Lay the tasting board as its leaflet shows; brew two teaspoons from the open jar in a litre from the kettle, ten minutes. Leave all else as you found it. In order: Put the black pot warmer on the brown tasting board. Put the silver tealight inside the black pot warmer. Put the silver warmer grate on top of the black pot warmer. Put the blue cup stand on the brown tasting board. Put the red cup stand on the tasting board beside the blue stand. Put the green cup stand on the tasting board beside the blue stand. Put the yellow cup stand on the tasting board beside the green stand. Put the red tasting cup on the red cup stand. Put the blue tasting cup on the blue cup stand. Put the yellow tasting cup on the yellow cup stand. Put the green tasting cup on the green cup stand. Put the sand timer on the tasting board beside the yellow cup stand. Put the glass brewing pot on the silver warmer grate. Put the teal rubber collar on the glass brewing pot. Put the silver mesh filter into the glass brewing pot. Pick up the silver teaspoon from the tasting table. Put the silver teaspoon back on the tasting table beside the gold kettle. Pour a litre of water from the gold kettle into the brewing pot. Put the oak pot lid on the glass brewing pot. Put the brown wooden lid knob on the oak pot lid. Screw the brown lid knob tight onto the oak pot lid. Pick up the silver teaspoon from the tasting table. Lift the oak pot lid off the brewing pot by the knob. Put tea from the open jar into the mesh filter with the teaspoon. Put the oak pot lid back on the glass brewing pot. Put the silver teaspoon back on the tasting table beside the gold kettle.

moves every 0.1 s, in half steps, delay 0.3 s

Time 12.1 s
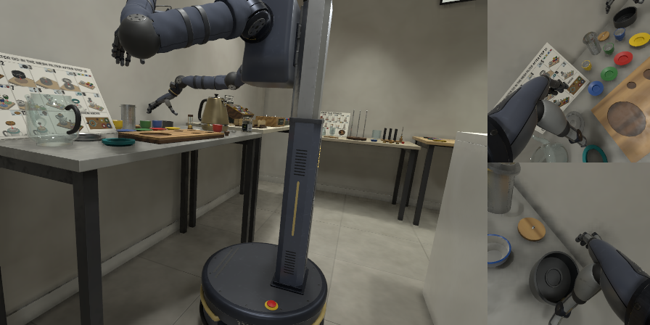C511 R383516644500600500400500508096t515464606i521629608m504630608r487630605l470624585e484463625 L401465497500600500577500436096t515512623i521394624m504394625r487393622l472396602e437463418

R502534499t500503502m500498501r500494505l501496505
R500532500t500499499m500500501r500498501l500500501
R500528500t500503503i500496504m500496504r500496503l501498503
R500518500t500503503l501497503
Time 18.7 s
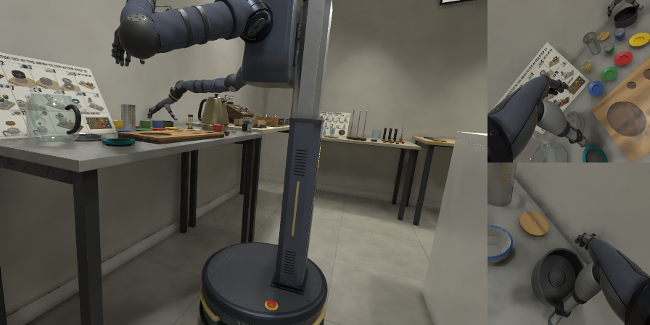C511 R383521644499600501400499508096t516466609i521627610m504628611r487628607l470623586e484465624 L401465497500600500577500436096t515512623i521394624m504394625r487393622l472396602e437463418

hold
R504504500499502498500
R506506498
R506504498499500498500
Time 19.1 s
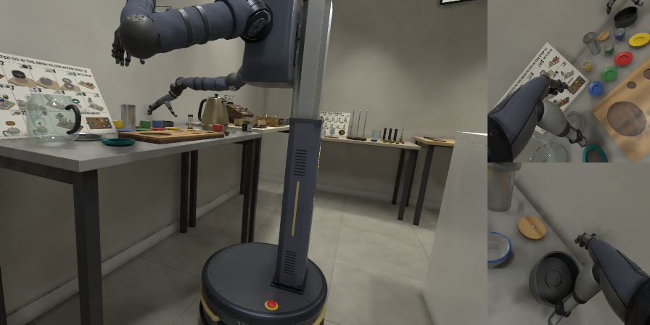C511 R383517644499600501400499508096t516466609i521627610m504628611r487628607l470623586e485464625 L401465497500600500577500436096t515512623i521394624m504394625r487393622l472396602e437463418

R502500499
hold
hold
R500506500t499501501m500499500r500498501l501499501
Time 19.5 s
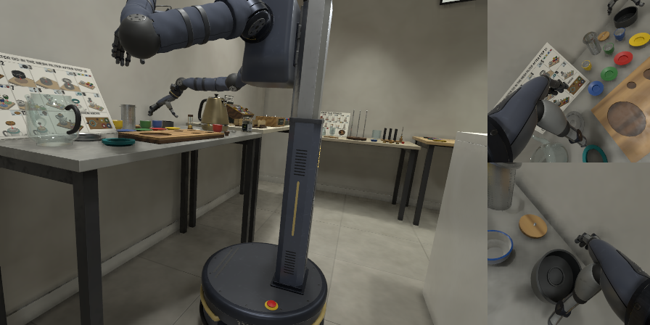C511 R384518644500600500400500509096t516466609i521627610m504628611r487628607l470623586e485464625 L401465497500600500577500436096t515512623i521394624m504394625r487393622l472396602e437463418

R500516500t500504503i500498501m500498501r500495504l502496504
R500528500t500502502i500497503m500496503r500497503l501497503
R500536500501500502500t500504504i500496504m500495504r500496504l501497503
R499532498i500496504m500495504l501498502
R499520498t500503502i500496503r500497502
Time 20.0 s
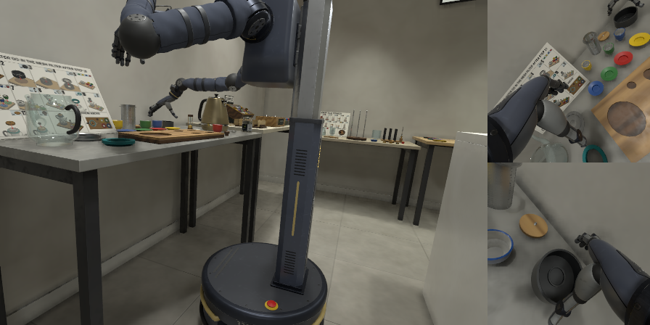C511 R384520644500600500400500509096t515468611i521626610m504626612r487625609l471620589e485465624 L401465497500600500577500436096t515512623i521394624m504394625r487393622l472396602e437463418

R500508500t500502501i500498501m500499500l500499501
Rt500506503i500494503m500498501
Rt500501500i500499500m501500500
Rt500505503i500492505m500492506r500492506l500493507
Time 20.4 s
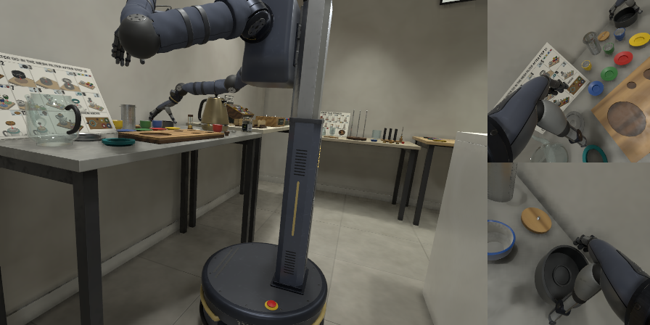C511 R384526644499600500400499509096t515472614i521622614m504621616r488622612l472618591e484467623 L401465497500600500577500436096t515512623i521394624m504394625r487393622l472396602e437463418

Rt500499500i500491507m500489508r500488508l500491508
R500500500t500497498i500490507m500488507r500487508l501490508
Ri500488506m500487504r500487504l501490507
Ri500498500m500487502r500487502l501489507
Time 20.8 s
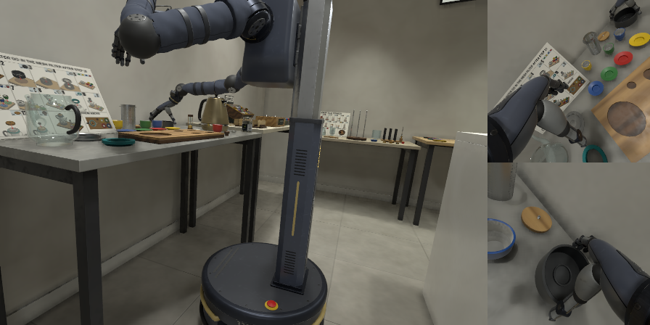C511 R384526644499600500400499509096t515475616i521616618m504617619r488617616l471614595e484467623 L401465497500600500577500436096t515512623i521394624m504394625r487393622l472396602e437463418

R503504501500500500500t500503502i500496502m500501500r500496500l500496503
Rt500508505i500495502
Rt499509504i500494502m500502499
Rm500498500r500499501
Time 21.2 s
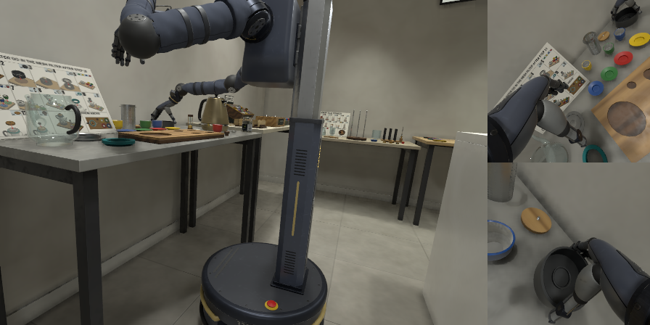C511 R383526644499600500400499509096t516472614i521609623m504605625r488601622l472601604e484467623 L401465497500600500577500436096t515512623i521394624m504394625r487393622l472396602e437463418

Rt499506502r500497501
Rt498505502
Rt498506503i500493503m500497501
hold
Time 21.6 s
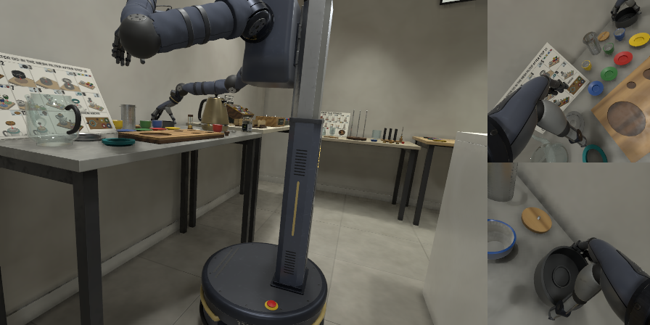C511 R384526644499600500400499509096t516476616i521609623m504608624r487604621l472600605e484467623 L401465497500600500577500436096t515512623i521394624m504394625r487393622l472396602e437463418

Rt498508504i500492503
hold
Rt498503501i499493502m500499500
hold
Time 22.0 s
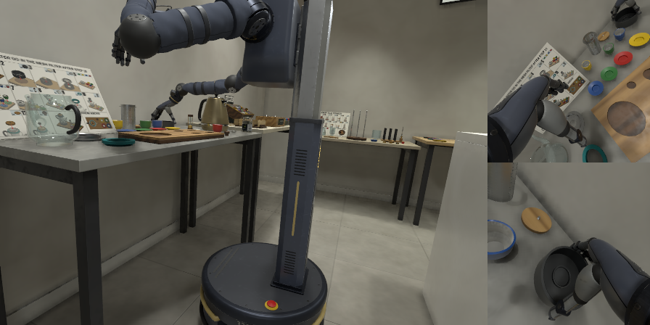C511 R384526644499600500400499509096t516475616i521610623m504607624r487603622l472600604e484467623 L401465497500600500577500436096t515512623i521394624m504394625r487393622l472396602e437463418

hold
Ri500496502
hold
hold
hold
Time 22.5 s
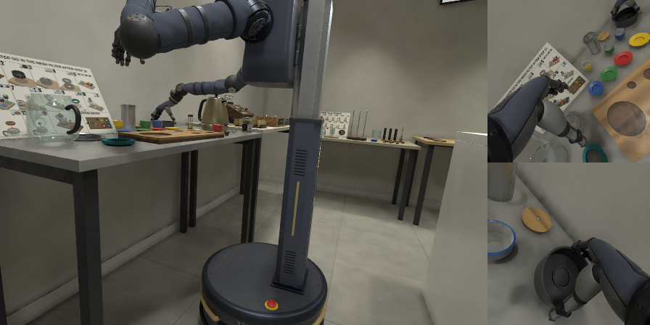C511 R384526644499600500400499509096t516474615i521608623m504607624r487603622l472600604e484467623 L401465497500600500577500436096t515512623i521394624m504394625r487393622l472396602e437463418

hold
hold
hold
hold
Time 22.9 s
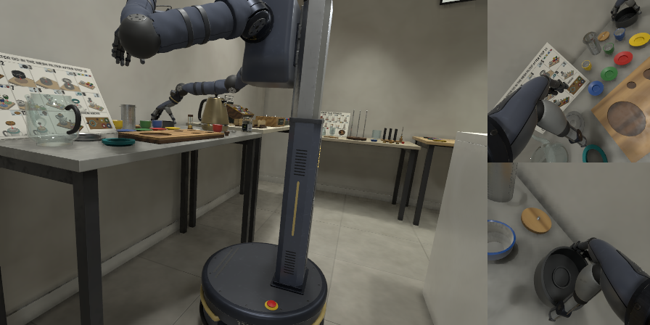C511 R384526644498600500400498509096t515474615i521610623m504607624r487603622l472600604e484467623 L401465497500600500577500436096t515512623i521394624m504394625r487393622l472396602e437463418

hold
hold
hold
hold
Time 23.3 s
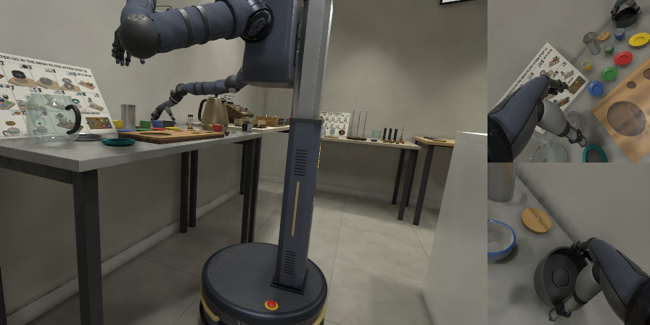C511 R384526644498600500400498509096t515474615i521610623m504607624r487603622l472600604e484467623 L401465497500600500577500436096t515512623i521394624m504394625r487393622l472396602e437463418

hold
hold
hold
hold
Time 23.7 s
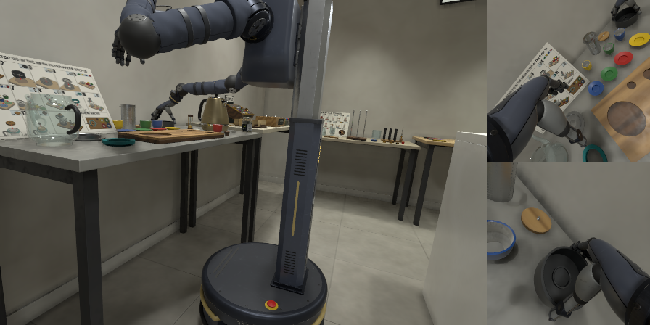C511 R384526644498600500400498509096t515474615i521610623m504607624r487603622l472600604e484467623 L401465497500600500577500436096t515512623i521394624m504394625r487393622l472396602e437463418

hold
hold
hold
hold
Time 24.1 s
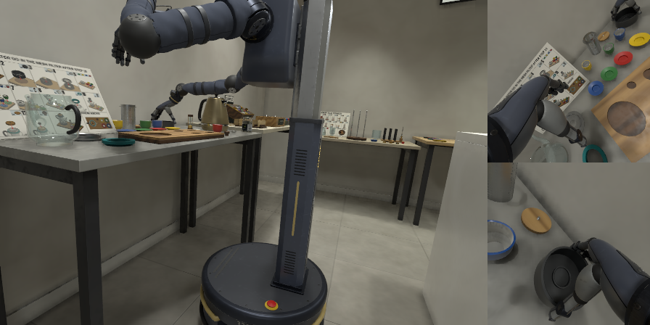C511 R384526644498600500400498509096t515474615i521610623m504607624r487603622l472600604e484467623 L401465497500600500577500436096t515512623i521394624m504394625r487393622l472396602e437463418

Rt498503501i499494502m501499500r501498500
hold
hold
Rt499501501i500498501r500499500l500501500
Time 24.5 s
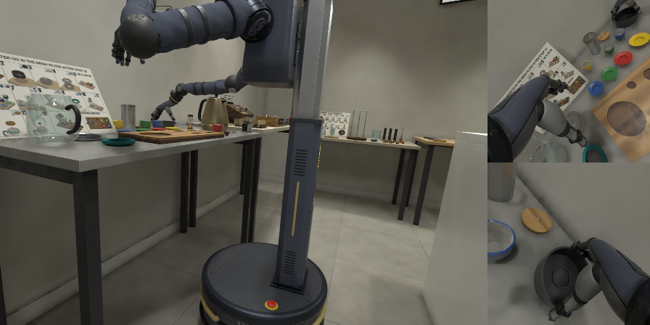C511 R384526644498600500400498509096t515474615i521610623m504607624r487603622l472600604e484467623 L401465497500600500577500436096t515512623i521394624m504394625r487393622l472396602e437463418

Rt500499500i500501500m499500500r499500500
Rt500498499i500502499m500502499r500501500
Rt500497498i500502498m500503498r500502500l500502499
Rt500497498i500505497m500505498r500504500l500503498
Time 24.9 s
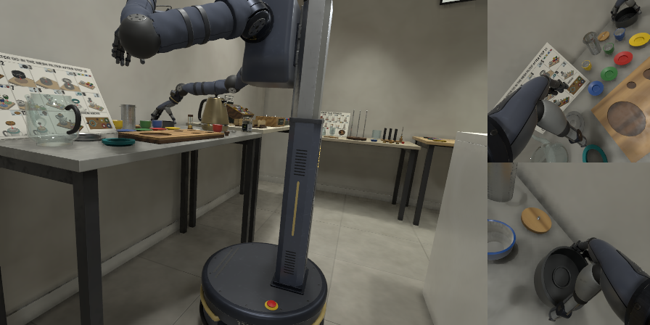C511 R384526644498600500400498509096t515473614i521611622m504607624r487603621l472601604e484467623 L401465497500600500577500436096t515512623i521394624m504394625r487393622l472396602e437463418

Rt500492493i500511492m500512492r500512495l501507495
Rt500493493i500519483m500517488r500522486l499516487
Rt500496495i500514486m500512491l497520483
Ri500506494m500507495
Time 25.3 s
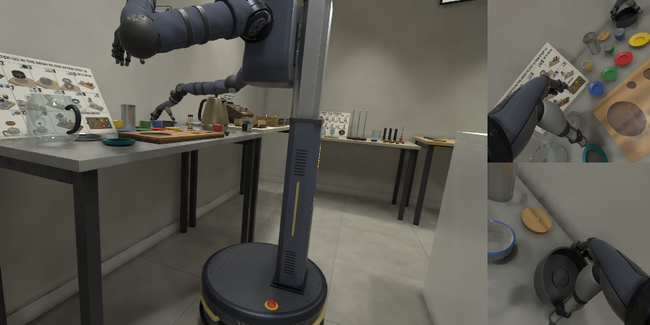C511 R384526644499600500400499509096t515468611i521615620m504614621r487609620l473603603e484467623 L401465497500600500577500436096t515512623i521394624m504394625r487393622l472396602e437463418

Rt500502502i500500501r500504497
R500498500t500503503
R500496500
R500488500
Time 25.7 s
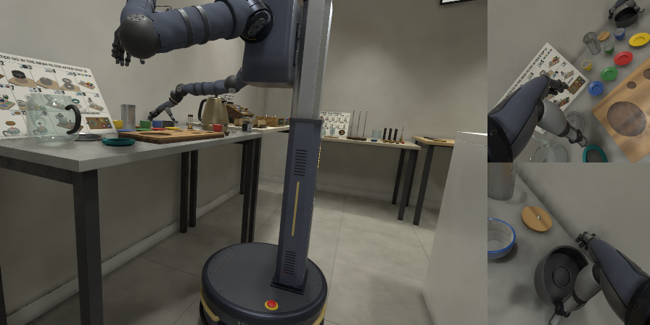C511 R384526644499600500400499509096t515464606i521628608m504626612r487627608l471620590e484467623 L401465497500600500577500436096t515512623i521394624m504394625r487393622l472396602e437463418

R500474500
R500464500
R500460500
R502470499
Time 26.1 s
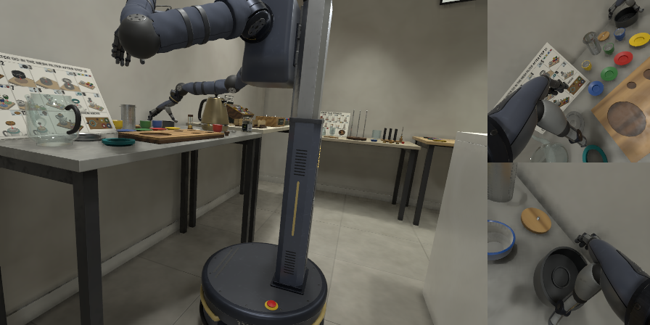C511 R384525644499600500400499509096t515466609i521627609m504627611r487628607l470621589e485467623 L401465497500600500577500436096t515512623i521394624m504394625r487393622l472396602e437463418

hold
R500498500
hold
hold
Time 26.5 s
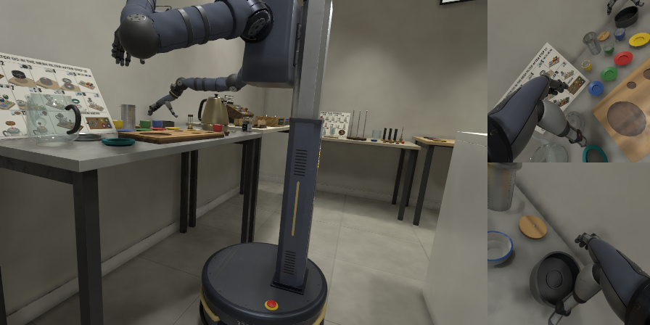C511 R384517644499600500400499509096t515466609i521627609m504627611r487628607l470621589e486465626 L401465497500600500577500436096t515512623i521394624m504394625r487393622l472396602e437463418

R504502500
R507502500499500498500
hold
hold
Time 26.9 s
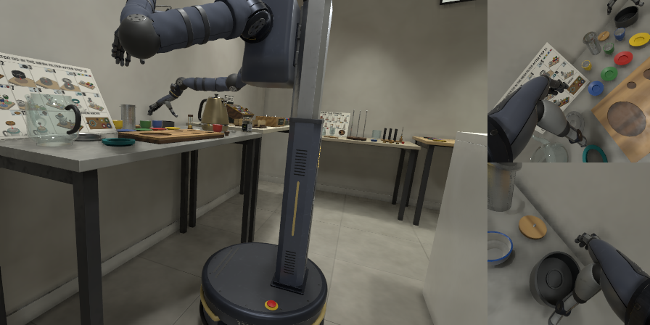C511 R384518644499600500400499509096t515466609i521627609m504627611r487628607l470621589e486465626 L401465497500600500577500436096t515512623i521394624m504394625r487393622l472396602e437463418

hold
R500504500t500501501i500498501r500499501l500502498
R500510500t500505503i500496502m500498500r500497503l501500500
R502520499t500503503i500498501m500499500
R502526499t500505504i500497502m500498501r500495503l501497503
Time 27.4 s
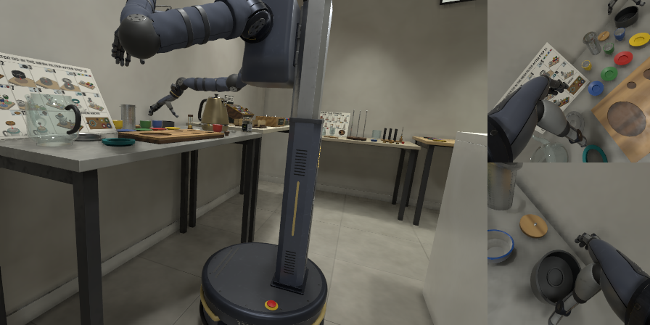C511 R385518644500600500400500509096t515467609i521627609m504627611r487628607l470621588e486465626 L401465497500600500577500436096t515512623i521394624m504394625r487393622l472396602e437463418

R500528500t500499500i500499501m500499502
R500526500501500502500t500502502i500498503m500497504r500497502l501497503
R502520499i500498503m500497504
R501512502i501500500m500499500l500499501
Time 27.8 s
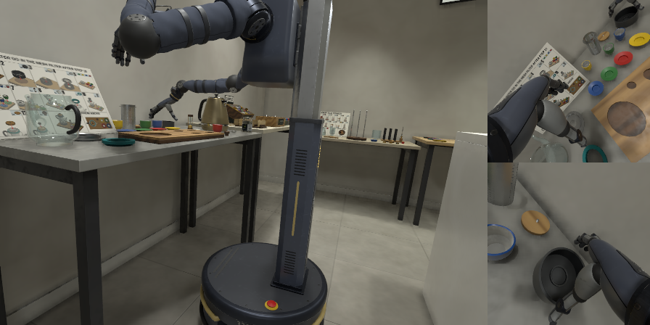C511 R385523644500600500400500509096t515471613i521623612m504625612r487623611l471619590e486467624 L401465497500600500577500436096t515512623i521394624m504394625r487393622l472396602e437463418

Rt500506503i500496502m500497501
R500502500t500501500i500498501m500498501
Rt500504502i500495502m500498501
Rt500501501i500498501r500495504l500496503
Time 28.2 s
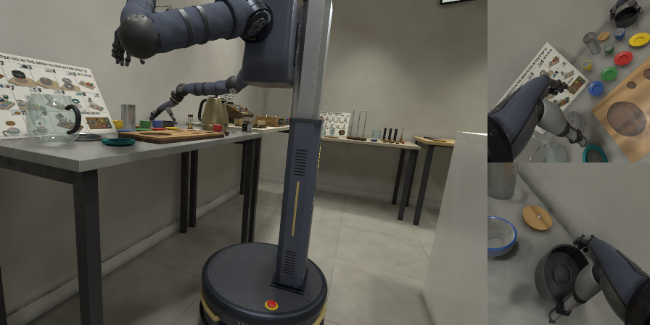C511 R385526644499600500400499509096t515474615i521622614m504622615r487622612l472617592e485468623 L401465497500600500577500436096t515512623i521394624m504394625r487393622l472396602e437463418

Rt500504502i500497502m500498501r500494505l500495505
hold
hold
Rt500504501i500498501m500498501r500498501l500498501
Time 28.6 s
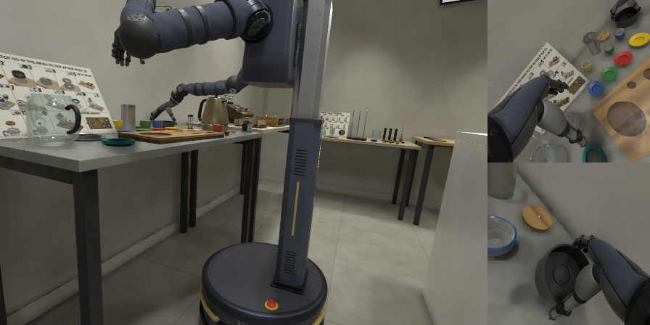C511 R385526644499600500400499509096t515476616i521618616m504620616r487619614l472615594e485468623 L401465497500600500577500436096t515512623i521394624m504394625r487393622l472396602e437463418

Rt500505502i500498501m500498501
Rt500505503i500497502l500499501
Rt500506503i500496502m500497502r500498501l500499501
Rt500507503i500495503m500497502r500498501
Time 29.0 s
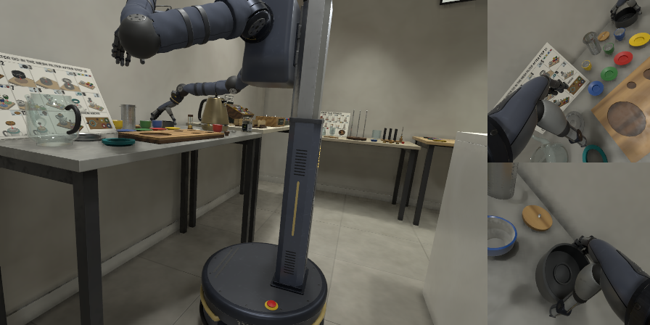C511 R385526644499600500400499509096t515480617i521615617m504618617r488615618l472611597e486468623 L401465497500600500577500436096t515512623i521394624m504394625r487393622l472396602e437463418

Rt500509503i500494503m500496503r500497501l500498502
Rt501510503i500493503m500497502r500497501l500498501
Rt500511503i500492503m500496501r500497501l500497502
Rt500513504i499490504m500495502r500498502
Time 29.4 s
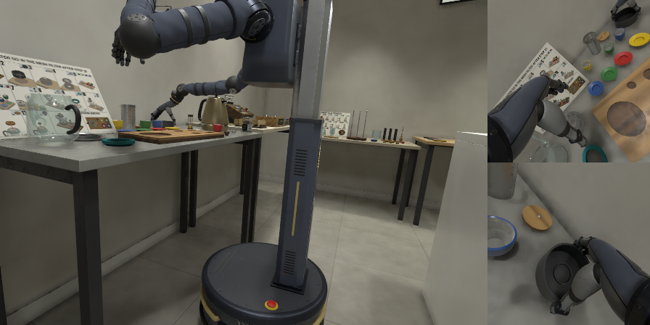C511 R385526644499600500400499509096t515483619i521614619m504614620r488612619l472610598e486468623 L401465497500600500577500436096t515512623i521394624m504394625r487393622l472396602e437463418

Rt500514504
Rt500516504i499489504m500495502r500498501l500499501
Rt501518504i499488505m500494502l500499501
Rt500518504i499487505r500495501
Rt500519504i499486505m500493502
Rt500520504i499484505r500496501
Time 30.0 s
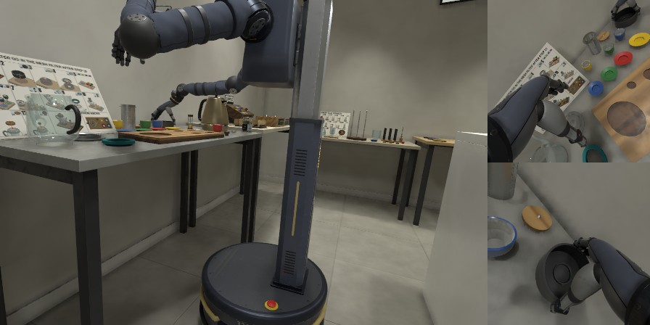C511 R385526644499600500400499509096t515484620i521614619m504614621r487610620l471607601e486468623 L401465497500600500577500436096t515512623i521394624m504394625r487393622l472396602e437463418

R500502500
R500498500t499522504i499484505m501492501
R499490498t499524504i499483505r501496501e504492507
R501474497e507488515
R504452483t499526504i499482506m501491502
R509436461500498500500
R514434439500496500500
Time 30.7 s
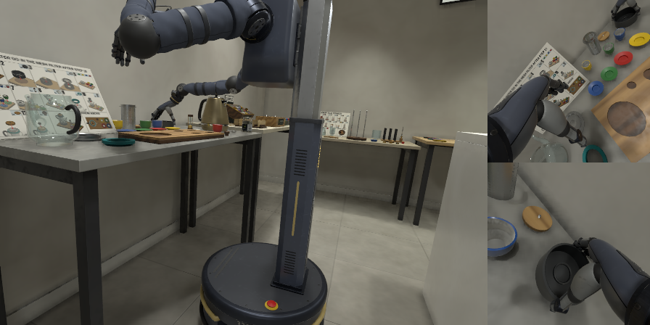C511 R385525644499600500400499509096t516485621i521614619m504613621r487610620l472606601e486467625 L401465497500600500577500436096t515512623i521394624m504394625r487393622l472396602e436463418

R518440427
R520456419498496501500t497525503i499479506m501489502r501494502
R519470415
R519480410499496498500
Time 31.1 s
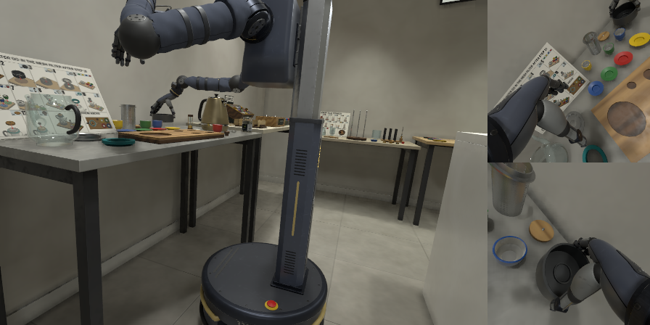C511 R387514636499600500400499507096t516486621i521615619m504614621r487610620l472606601e491466629 L401465497500600500577500436096t515512623i521394624m504394625r487393622l472396602e436463418

R521486409
R522492408500496500500e501510494
R521496406500496500500t496523503r501492502e497510492
R520496407500496500500
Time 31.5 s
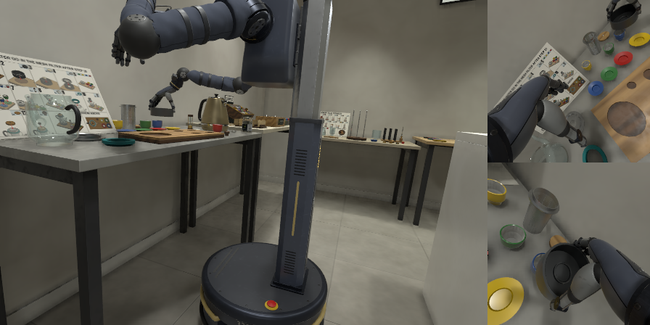C511 R392507615499600500400499505096t516486621i521615619m504614621r487611620l472606601e495469630 L401465497500600500577500436096t515512623i521394624m504394625r487393622l472396602e436463418

R520498407499496498500
R521498409499496498500
R522498408
R522496408500496500500
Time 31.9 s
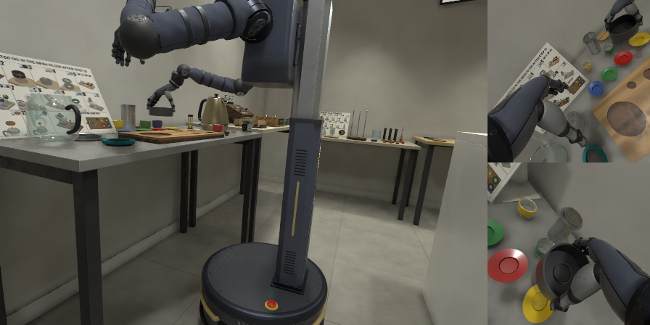C511 R396506595499600500400499502096t516486621i521615619m504614621r487611620l472606601e493471627 L401465497500600500577500436096t515512623i521394624m504394625r487393622l472396602e436463418

R522496408
R521498409500496500500
R521498409
R521498406500496500500e473510460
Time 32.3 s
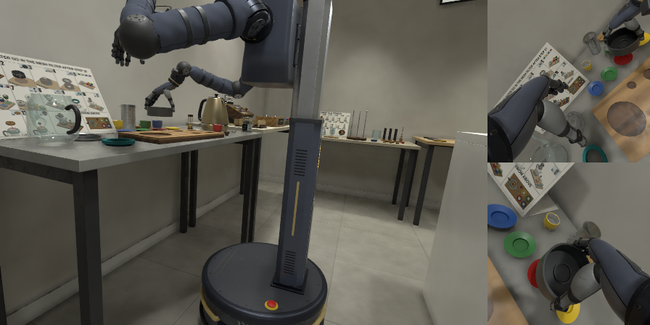C511 R401506574499600500400499499096t516486621i521615619m504614621r487610620l472606601e489476621 L401465497500600500577500436096t515512623i521394624m504394625r487393622l472396602e436463418

R521498406e471508457
R521498409500496500500
R521500409499496498500t496522503m502489502
R521500409500496500500
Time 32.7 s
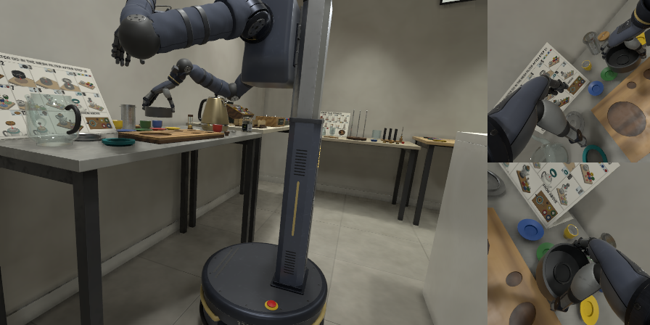C511 R406506554499600500400499497096t516486621i521615619m504614621r487610620l472606601e483478612 L401465497500600500577500436096t515512623i521394624m504394625r487393622l472396602e436463418

R521504409500496500500
R522510411500496500500
R522518411498496501500
R522526415e487512442
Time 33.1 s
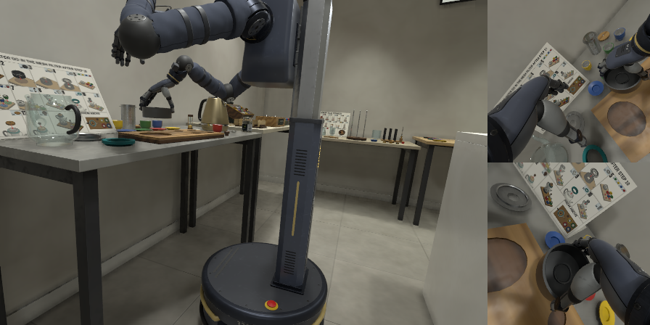C511 R410506536499600500400499495096t515486621i522614619m504614621r488610620l472606601e479481602 L401465497500600500577500436096t515512623i521394624m504394625r487393622l472396602e436463418

R519534422500498500500
R514534439500496500500e493506459
R510526460e490494480
R506516480i497479506r501491503e490488495
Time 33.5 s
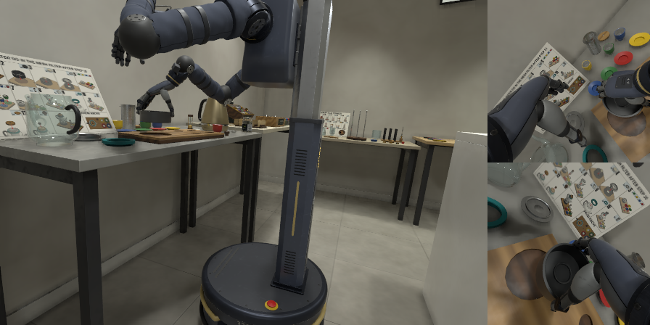C511 R415511515499600500400499492096t515486621i522614619m504614621r488610620l472606601e475485586 L401465497500600500577500436096t515512623i521394624m504394625r487393622l472396602e436463418

Re494492499
hold
hold
Rt498522503r501490503
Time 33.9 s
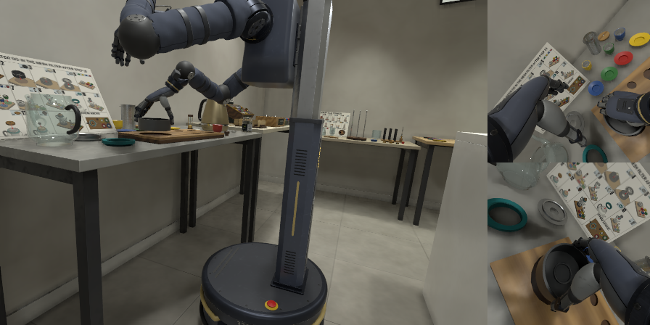C511 R417517507499600500400499491096t515485621i521614619m504614621r488610620l472606601e473483583 L401465497500600500577500436096t515512623i521394624m504394625r487393622l472396602e436463418

R501500502
R503502501e494492506
R503508501e491488508
R504512502e494490509
R504516502e499496506
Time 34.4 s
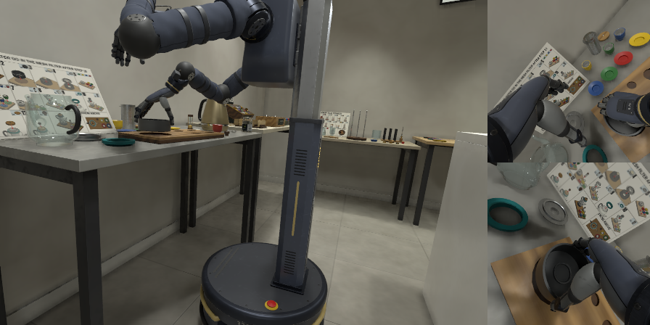C511 R417517507499600499400499491096t515485621i521614619m504614621r488610620l472606601e473483583 L401465497500600500577500436096t515512623i521394624m504394625r487393622l472396602e437463418

R503514501t497521503r501489503e501500502
R503514501
R500508500
R500504500
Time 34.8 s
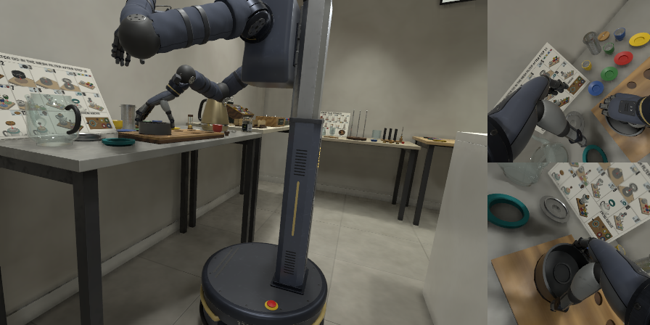C511 R418521507499600500400499491096t515485621i521614619m504614621r487610620l472606601e472482585 L401465497500600500577500436096t515512623i521394624m504394625r487393622l472396602e436463418

R500500500
hold
hold
R501500502t498510502i499490504m501495501r501494502
